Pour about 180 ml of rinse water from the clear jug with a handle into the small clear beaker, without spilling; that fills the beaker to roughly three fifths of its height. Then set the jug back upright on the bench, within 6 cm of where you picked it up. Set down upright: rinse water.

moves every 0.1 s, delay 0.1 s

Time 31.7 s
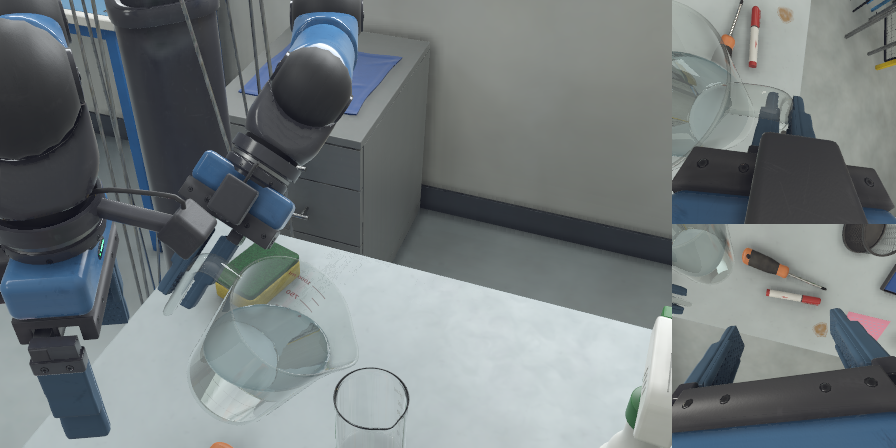C539 R459609346500600500507500400094e430573417 L465625381444563446417457536014e501605491

hold
hold
L500498501
hold
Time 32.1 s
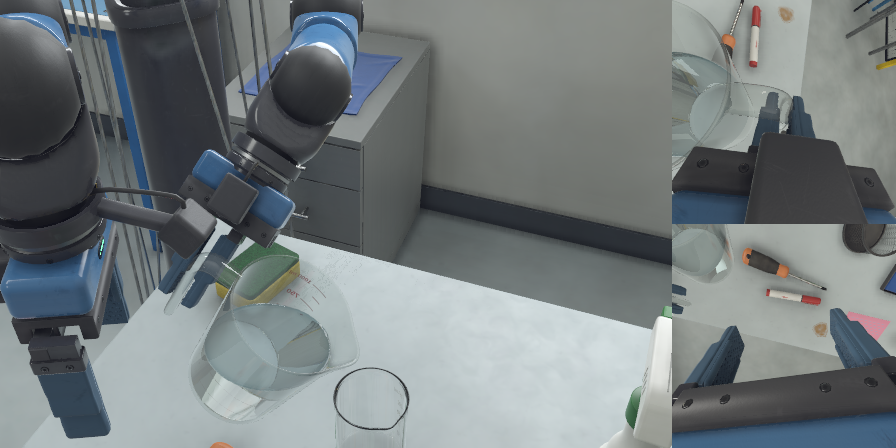C539 R459609346500600500507500400094e430573417 L465625381444563446417457536014e501605491

hold
L500497501
hold
hold
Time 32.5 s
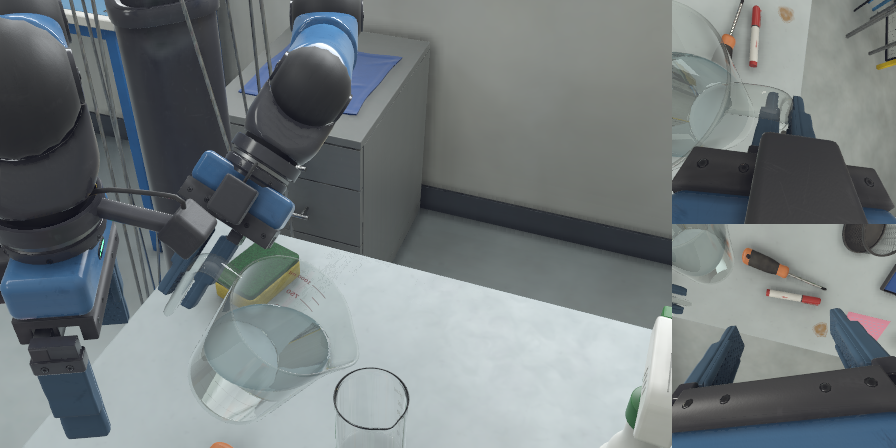C539 R459609346500600500507500400094e430573417 L465625381444563446417457536014e501605491

hold
hold
hold
hold
